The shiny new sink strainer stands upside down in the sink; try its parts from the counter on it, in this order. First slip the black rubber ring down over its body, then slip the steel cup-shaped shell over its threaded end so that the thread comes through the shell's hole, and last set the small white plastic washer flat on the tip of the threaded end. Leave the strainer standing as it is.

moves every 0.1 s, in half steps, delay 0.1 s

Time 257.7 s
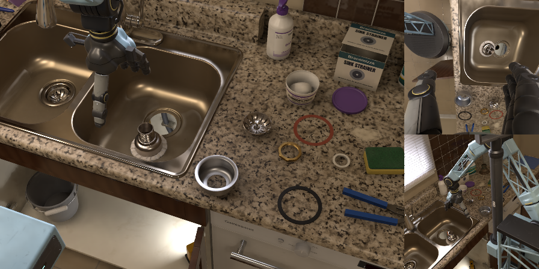C552 R442725459500600500536500593152t500408676i530590678m500590678r470590678e424574379

hold
Ri500503499r500503499
Ri500513494r500513494
Ri500520490r500520490
Ri500528483r500528483
Ri500522485r500522485
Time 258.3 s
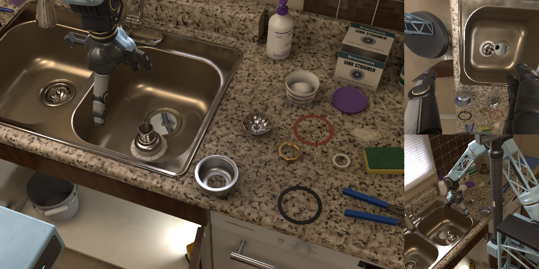C552 R442725459500600500536500593152t500408676i530610668m500590678r470610668e424574379

Ri500512491r500512491
Ri500506495r500506495
Ri500503497r500503497
hold
R511502493500498500500t500504500i500502498m500497500r500502498
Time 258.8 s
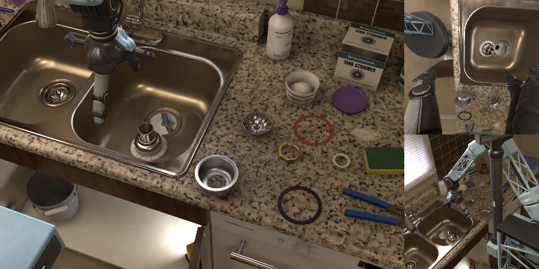C552 R442725459500600500536500593152t500407676i530622660m500590678r470622660e424574379

R529508483500494500500t500507500m500493500
R553514472500488500500t500510500m500490500
R574520461500484500500t500510500m500490500
R588524453500482500500t500510499m500490499
